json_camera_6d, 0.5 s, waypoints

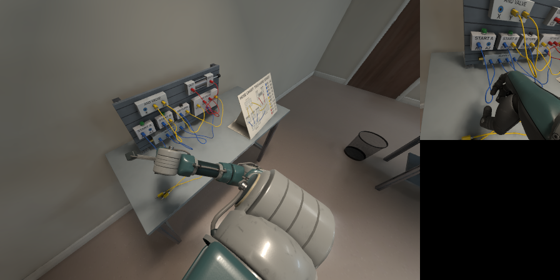R -225 110 608, -39 64 66, -9 -74 67, 14, tips 18 27 107, 17 67 108, 7 43 74, -10 41 66, -21 39 59. Base. Head -51 48. Camera 1451, 0 -67 -74
{"arm": {"position": [-0.225, 0.110, 0.608], "rotation": [-0.915, -0.209, -0.345, -0.085, -0.736, 0.671], "gripper": 0.014, "thumb": [0.018, 0.027, 0.107], "index": [0.017, 0.067, 0.108], "middle": [0.007, 0.043, 0.074], "ring": [-0.010, 0.041, 0.066], "little": [-0.021, 0.039, 0.059]}, "base": [0.000, 0.000, 0.000], "head": [-0.889, 0.836]}

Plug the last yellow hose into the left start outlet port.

{"arm": {"position": [-0.220, 0.242, 0.668], "rotation": [-0.830, -0.048, -0.555, -0.376, -0.687, 0.622], "gripper": 0.014, "thumb": [0.018, 0.026, 0.107], "index": [0.017, 0.067, 0.108], "middle": [0.007, 0.043, 0.074], "ring": [-0.010, 0.041, 0.066], "little": [-0.021, 0.039, 0.059]}, "base": [0.000, 0.000, 0.000], "head": [-0.890, 0.836]}
